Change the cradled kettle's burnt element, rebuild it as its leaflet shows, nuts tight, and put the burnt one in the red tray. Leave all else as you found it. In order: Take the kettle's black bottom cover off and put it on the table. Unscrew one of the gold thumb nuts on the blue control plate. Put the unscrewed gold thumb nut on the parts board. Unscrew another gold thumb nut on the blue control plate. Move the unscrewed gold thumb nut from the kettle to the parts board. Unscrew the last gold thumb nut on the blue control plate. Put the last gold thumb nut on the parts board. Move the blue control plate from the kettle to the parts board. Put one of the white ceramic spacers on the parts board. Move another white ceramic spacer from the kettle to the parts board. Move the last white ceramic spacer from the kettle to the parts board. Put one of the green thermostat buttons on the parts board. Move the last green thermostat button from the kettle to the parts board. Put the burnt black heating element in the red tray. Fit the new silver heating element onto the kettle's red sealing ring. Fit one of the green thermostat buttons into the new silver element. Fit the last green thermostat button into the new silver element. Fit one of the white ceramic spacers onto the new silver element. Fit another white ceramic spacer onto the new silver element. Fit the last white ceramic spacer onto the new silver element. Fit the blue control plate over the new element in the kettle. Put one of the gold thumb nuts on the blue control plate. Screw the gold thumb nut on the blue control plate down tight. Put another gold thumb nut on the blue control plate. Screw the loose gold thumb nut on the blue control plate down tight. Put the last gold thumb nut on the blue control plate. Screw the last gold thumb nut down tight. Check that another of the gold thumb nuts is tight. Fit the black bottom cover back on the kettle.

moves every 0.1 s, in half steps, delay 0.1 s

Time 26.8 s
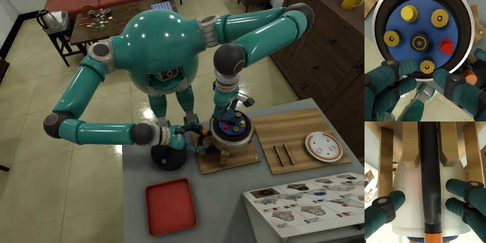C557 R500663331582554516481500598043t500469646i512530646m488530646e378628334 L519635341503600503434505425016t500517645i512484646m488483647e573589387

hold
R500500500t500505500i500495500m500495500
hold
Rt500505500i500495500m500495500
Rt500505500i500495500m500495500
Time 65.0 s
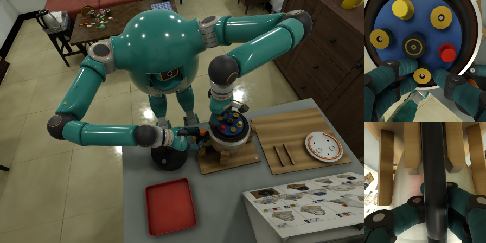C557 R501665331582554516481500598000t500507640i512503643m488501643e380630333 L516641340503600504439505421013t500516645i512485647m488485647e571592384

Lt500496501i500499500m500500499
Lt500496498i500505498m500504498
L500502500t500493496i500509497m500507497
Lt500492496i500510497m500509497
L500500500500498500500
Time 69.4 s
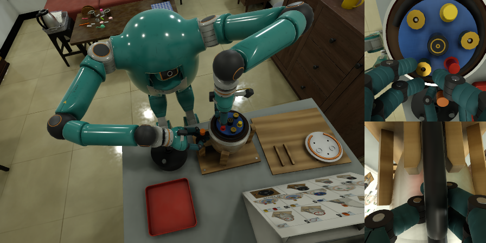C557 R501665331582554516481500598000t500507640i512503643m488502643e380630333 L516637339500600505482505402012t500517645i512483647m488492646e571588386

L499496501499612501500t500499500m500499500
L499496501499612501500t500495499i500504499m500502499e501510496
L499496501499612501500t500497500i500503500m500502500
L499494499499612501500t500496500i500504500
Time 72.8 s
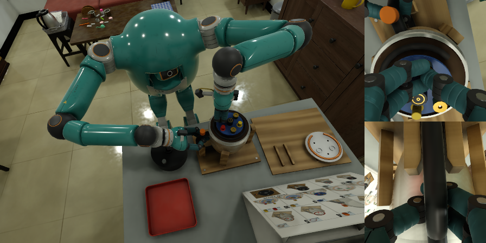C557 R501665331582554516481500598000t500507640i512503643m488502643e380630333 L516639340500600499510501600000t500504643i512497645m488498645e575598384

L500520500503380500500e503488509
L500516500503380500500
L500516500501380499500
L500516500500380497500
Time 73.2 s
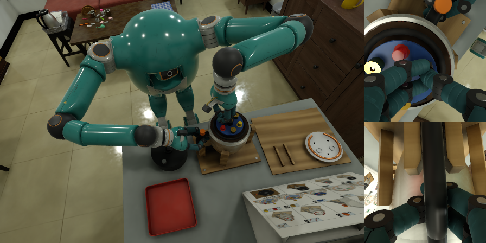C557 R501665331582554516481500598000t500508640i512503643m488502643e380630333 L516639340500600500421500562000t500504643i512497645m488498645e574595386

L500516500500380497500e499490504
L500516500500380500500e500486508
L500516500500380500500e499486507
L500516500501380499500e499490504
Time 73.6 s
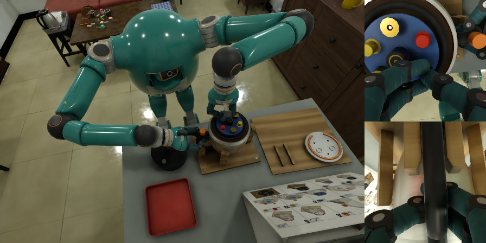C557 R501665331582554516481500598000t500507640i512503643m488502643e380630333 L516638340499600499402499478000t500504643i512497645m488498645e574591387

L499516499501380499500e497490503
L500516500501378499500e497492503
L500516500501378499500e497492503
L500516500501380499500e496488504
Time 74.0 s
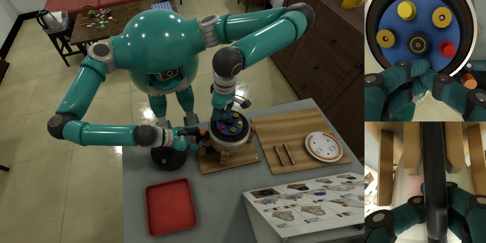C557 R501665331582554516481500598000t500507640i512503643m488502643e380630333 L516638340499600499456499410000t500504643i512497645m488498645e573588389

L500516500501380499500e496486504
L500516500503380497500e496490501
L500516500503380497500e494486503
L500516500501380499500
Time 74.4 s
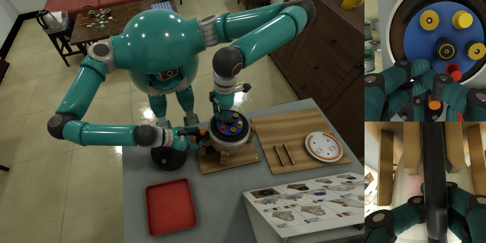C557 R501665331582554516481500598000t500507640i512503643m488502643e380630333 L516638340499600499532500405000t500504643i512497645m488498645e573585390

L500518500501380499500
L500518500501380499500
L500516500503380497500e493486504
L500518500503386500500e493486504
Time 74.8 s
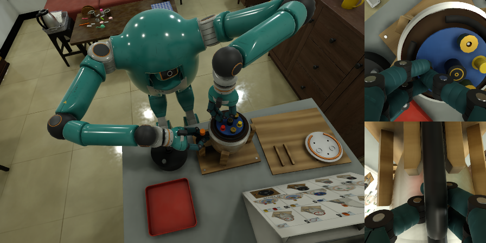C557 R501665331582554516481500598000t500508640i512503643m488502643e380630333 L516638340500600499597500475000t500504643i512497645m488498645e571581391

L500518500503418500500
L500518500503452500500
L500518500501470499500
L500518500501474499500
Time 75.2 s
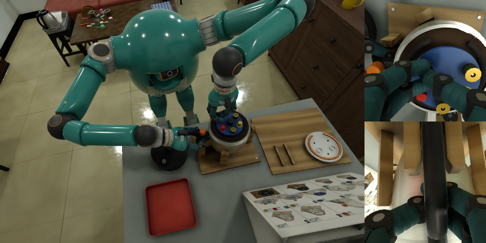C557 R501665331582554516481500598000t500507640i512503643m488502643e380630333 L516638340499600499596501528000t500504643i512497645m488498645e570579392

L500518500503474500500
L500518500503472500500
L500518500503474500500e497496500
L499518501503474500500e489480506
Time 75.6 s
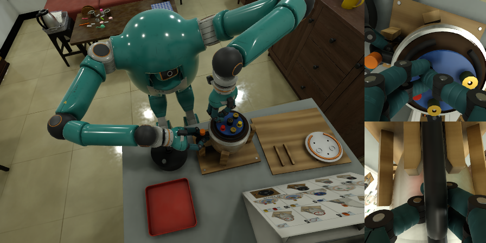C557 R501665331582554516481500598000t500507640i512503643m488502643e380630333 L516638340500600499589501546000t500504643i512497645m488498645e570578392

L499518501503474500500e472450517
L501506501501482499500e472450520
L501492501
L500488500
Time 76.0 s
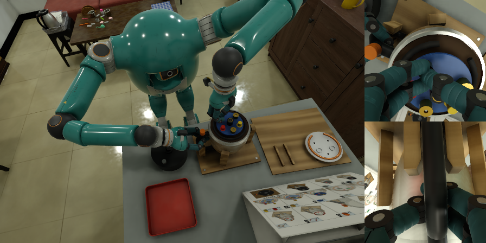C557 R501665331582554516481500598000t500508640i512503643m488502643e380630333 L516638340500600500581500559000t500504644i512497645m488498646e565570396

Rm500479487
L497498500
hold
L499500501500504500500
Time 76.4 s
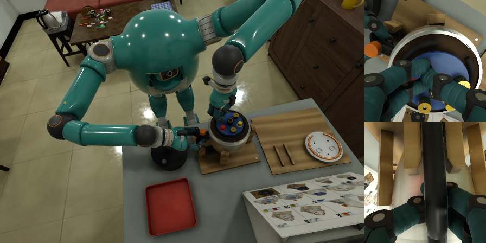C557 R501665331582554516481500598000t500508640i512503643m488502643e380630333 L516637340500600500581500559000t500504644i512497645m488498646e565570396

L499496499501540501500
L499494499501586501500e517530486
L499496499500612500500
L500498497499618501500
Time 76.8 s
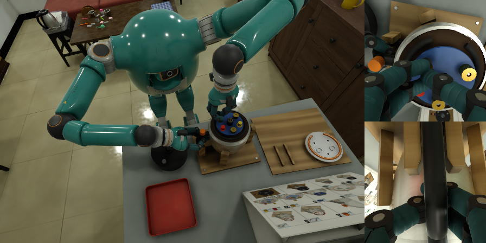C557 R502665331582554516481500598000t500508640i512503643m488502643e380630333 L516636340500600500600500509000t500504644i512497645m488498646e568574394

L499498499501618501500
L499500501501618501500
L499502501500618500500
L500502500500620500500
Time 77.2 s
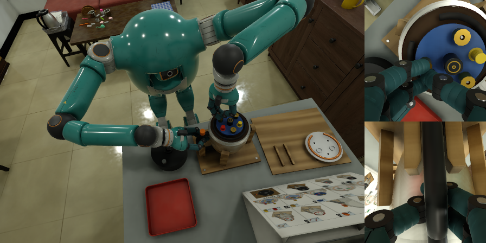C557 R501665331582554516481500598000t500508640i512503643m488502643e380630333 L516636340500600500577500437000t500504644i512497645m488498646e570578392

L499500499501618501500e504514493
L499500499501618501500
L497500500499618501500
L499500501499620501500e503508497
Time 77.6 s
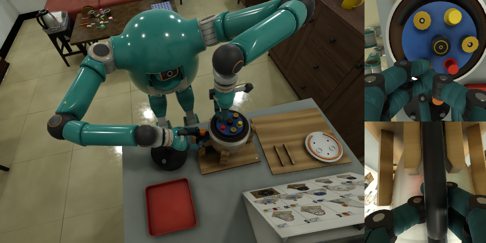C557 R501665331582554516481500598000t500508640i512503643m488501643e380630333 L516636340500600500499500400000t500504644i512497645m488498646e571582390

L499500501500618500500
L497500500500618500500e501508496
L499502499501620501500
L499500499501620501500
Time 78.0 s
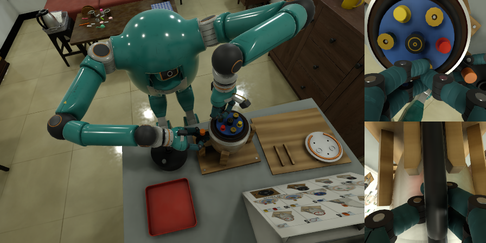C557 R501665331582554516481500598000t500508640i512503643m488501643e380630333 L516636340500600500415500447000t500504644i512497645m488498646e572585389

L500500500500618500500e503512494
L499500501500618500500
L499498501501620501500
L499500499501618501500e503514494
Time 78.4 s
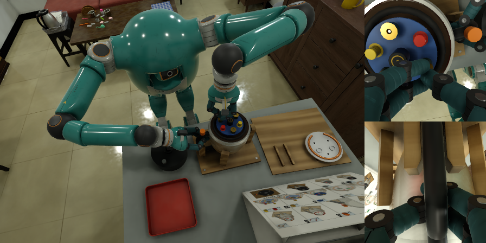C557 R501665331582554516481500598000t500508640i512503643m488501643e380630333 L516636340500600500402501522000t500504644i512497645m488498646e573588388

L499500499500618503500
L499500501500618500500
L500500500500618500500
L499500499501620501500e501514493
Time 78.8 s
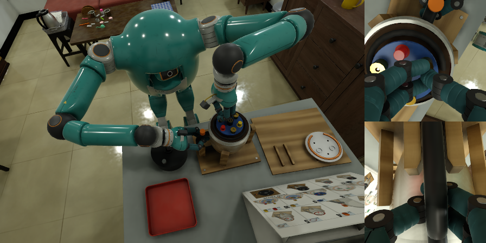C557 R501665331582554516481500598000t500508640i512503643m488501643e380630333 L516636340500600500455500589000t500504644i512497645m488498646e573592387

L497500500501620501500
L497500500500618500500
L499506501500618500500e501518493
L499512499501616501500
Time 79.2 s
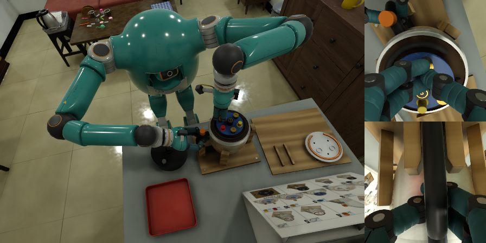C557 R501665331582554516481500598000t500508640i512503643m488501643e380630333 L516636340500600500551500586000t500504644i512497645m488498646e574596384

L499516499501580501500e502526490
L500516500500528500500
L499514501499466499500e506500506
Rt500526476 L500516500501412499500e501488507
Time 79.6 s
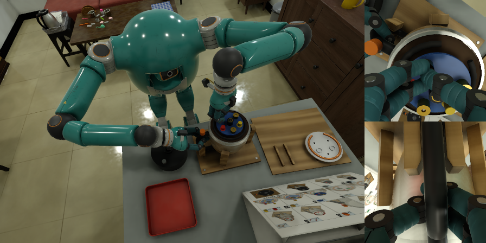C557 R501665331582554516481500598000t500508640i512503643m488501643e380630333 L516638340499600500575501566000t500504644i512497645m488498645e574599383

L500516500501386499500e501488507
L499516501501380499500e503488509
L499516501500380500500
L499516501500378500500
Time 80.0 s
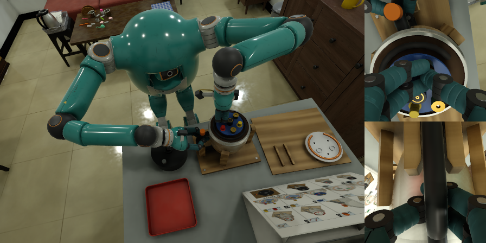C557 R501665331582554516481500598000t500508640i512503643m488501643e380630333 L516638340500600499493501600000t500504644i512497645m488498645e574595385

L497516500501378499500
L497516500501378499500e497490503
Rm500479488 L497516500500378500500e499486507
L497516497500378500500e500484508
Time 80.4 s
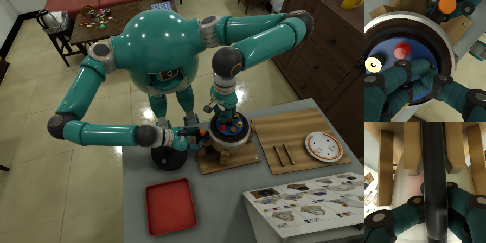C557 R501665331582554516481500598000t500508640i512503643m488501643e380630333 L516638340500600499418501557000t500504643i512497645m488498645e574592387

L497516497500378500500
L497516497500378500500
L499516496500378500500
L499516496501378499500e496486504
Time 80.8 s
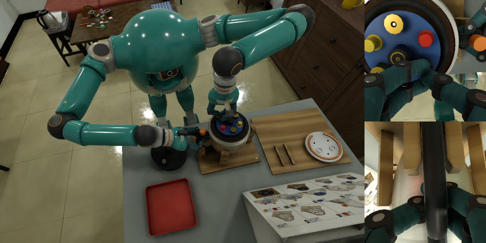C557 R501665331582554516481500598000t500508640i512503643m488501643e380630333 L516638341500600500402500483000t500504643i512497645m488498645e574590388

L499516496500378497500e494482506
L499516496500380497500e499496501
L501516496500380497500
L501516496500378497500
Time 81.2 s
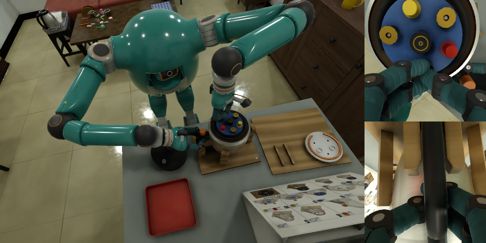C557 R501665331582554516481500598000t500508640i512503643m488501643e380630333 L516638341500600500461500408000t500503643i512496645m488498645e573587389

L501516496500378497500e497488506
L501516496500378500500e496484507
L503516497501378499500
L503518497501378499500
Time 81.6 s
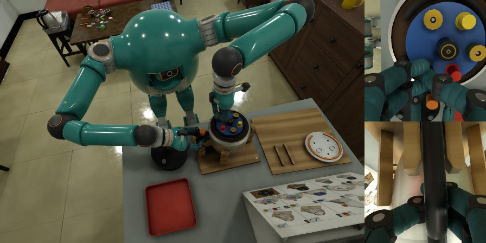C557 R501665331582554516481500598000t500508640i512503643m488501643e380630333 L516638340499600500547500412000t500503643i512496645m488498645e572583390

L501518499501378496500
L501518499503378497500e493484504
L501518499501378499500e493482507
L503518500501380499500e494486506
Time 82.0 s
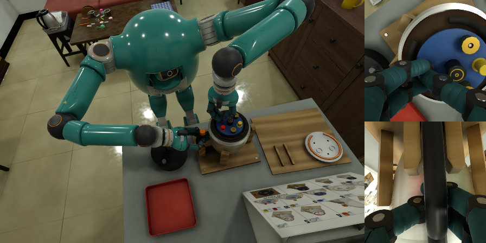C557 R501665331582554516481500598000t500508640i512503643m488501643e380630333 L516638340499600499598500482000t500503643i512497645m488498645e570580392

L503518500501406499500
R494498497 L501518501501436499500
L501518501503452500500
L500518500503458500500
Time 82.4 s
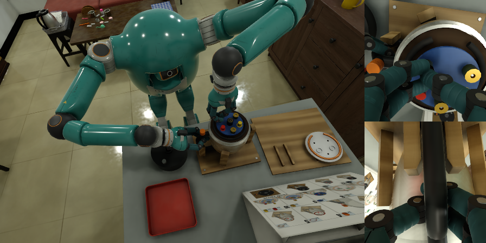C557 R501665331582554516481500598000t500508640i512503643m488501643e380630333 L516638340500600499595501531000t500503643i512497645m488498645e570578393

L500518500503458500500e493490501
L499518501503460500500e479464513
L501506501503472500500e476460515
L501492501
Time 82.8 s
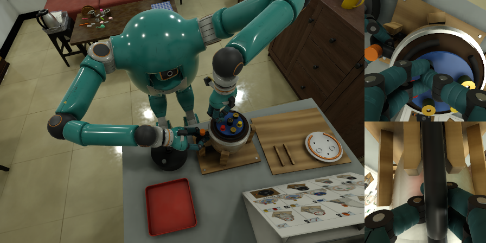C557 R501665331582554516481500598000t500508640i512503643m488501643e380630333 L516638340499600500582501557000t500504643i512497645m488498645e566572395

L500490500
L499492501500498500500
hold
hold
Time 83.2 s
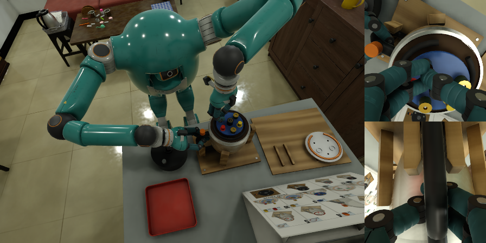C557 R501665331582554516481500598000t500508640i512503643m488501643e380630333 L516637340500600500581500558000t500504644i512497645m488498646e566571396

L499496499500548500500
L499492499499598501500e517528489
L501494499499616501500
L500498500500618500500
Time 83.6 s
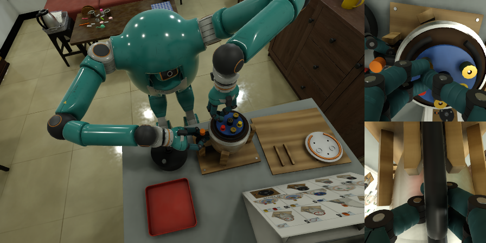C557 R501665331582554516481500598000t500508640i512503643m488502643e380630333 L516636340499600500599501516000t500504644i512497645m488498646e567573394

L497500500500618500500
L499502499500618500500
L500502500500618500500e506514494
L499500501501618501500
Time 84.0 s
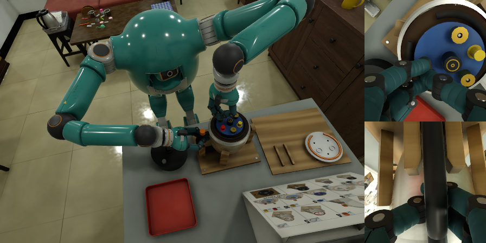C557 R501665331582554516481500598000t500508640i512503643m488502643e380630333 L517636340500600500575500433000t500504644i512497645m488498646e570579392

L497498500501620501500
L499500499499620501500e506514494
L499502499499618501500
L499500501500618500500
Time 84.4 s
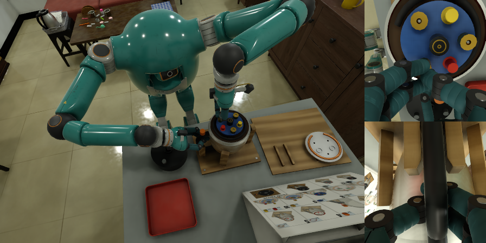C557 R501665331582554516481500598000t500508640i512503643m488502643e380630333 L516635340500600500495500400000t500504644i512497645m488498646e571582391

L500500500501618501500e501508496
L499500499501618501500
L497500500500618500500
L497500500500620500500e504514493
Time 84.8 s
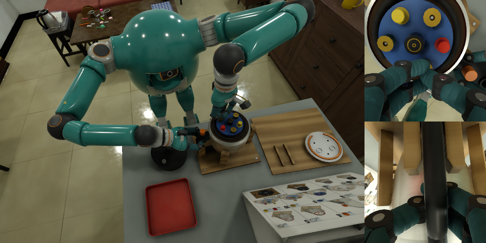C557 R501665331582554516481500598000t500508640i512503643m488502643e380630333 L516636340500600500413500451000t500504644i512497645m488498646e572586389

L500500500501618501500
L500500500501618501500
L499502501500618500500e503514494
L497500500499620501500
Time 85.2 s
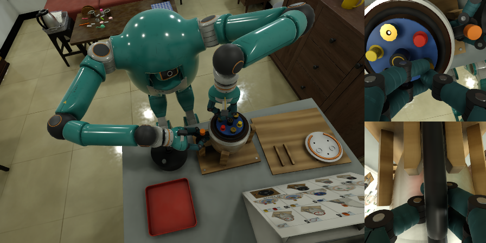C557 R501665331582554516481500598000t500508640i512503643m488502643e380630333 L517636340500600501403500526000t500504644i512497645m488498646e573588388

L497498500500618503500
L500500500501618501500e501514493
L499500499500618500500
L499500499500618500500
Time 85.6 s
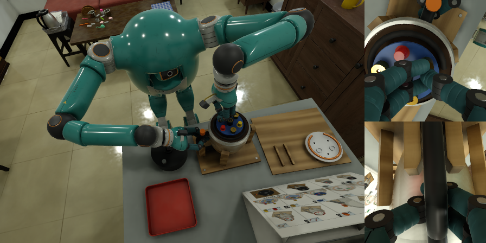C557 R501665331582554516481500598000t500508640i512503643m488502643e380630333 L516636340500600500469500595000t500504644i512497645m488498646e573592386

L499500501501620501500e500512494
L499502501501620501500
L499506499500618500500
L499512499500610500500
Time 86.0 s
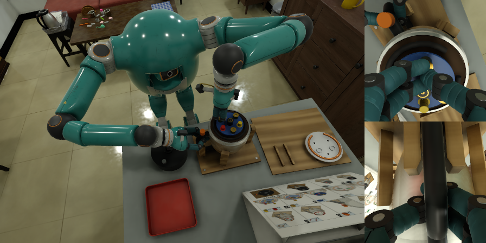C557 R501665331582554516481500598000t500508640i512503643m488501643e380630333 L516636340500600500555500584000t500504644i512497645m488498646e574596384

L497516500500570500500
Rm500479487 L499518501500516500500
L500514500500454500500
L500516500501406499500
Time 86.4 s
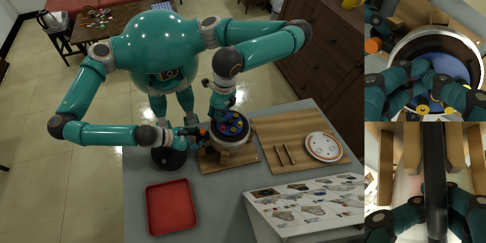C557 R501665331582554516481500598000t500508640i512503643m488501643e380630333 L516638340500600499574501568000t500504644i512497645m488498645e574599384

L500516500501384499500
L500516500501380499500e500488506
L500516500500378500500
L499516499500378500500
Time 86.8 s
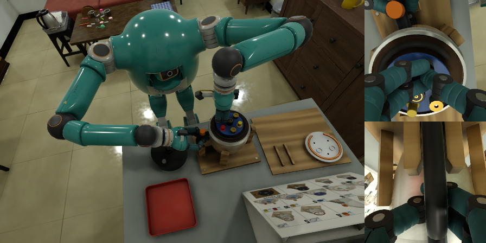C557 R501665331582554516481500598000t500508640i512503643m488501643e380630333 L517638340500600499488501599000t500504643i512497645m488498645e574595385

L499516499500378500500
L499516499501378499500e500488506
L497516497501378499500e499484507
L497516497500378500500e499486507
